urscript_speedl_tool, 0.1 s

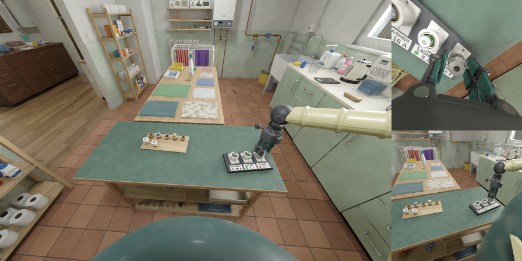R 363 556 450, 0 100 0, 89 0 46, 45. Camera 645, 0 68 73, 100 0 0

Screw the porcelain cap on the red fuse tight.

speedl(in_tool([0.004, -0.001, 0.003, 0.00, 0.00, -1.78]), a=5)
rq_move(153)
